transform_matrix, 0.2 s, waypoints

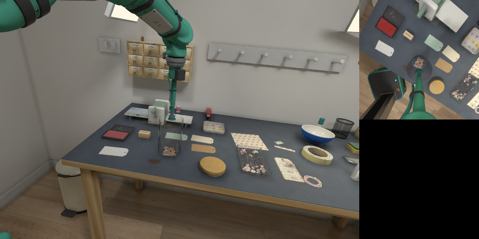R 389 -597 165, 0 0 -100, 0 -100 0, 40. Camera -168 -208 468, 72 -56 -41, -58 -81 8
matrix: 1.000 0.001 0.003 0.389 0.001 -1.000 -0.004 -0.597 0.003 0.004 -1.000 0.165; gripper: 0.040

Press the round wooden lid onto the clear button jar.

matrix: 1.000 0.000 -0.001 0.374 0.000 -1.000 0.003 -0.606 -0.001 -0.003 -1.000 0.208
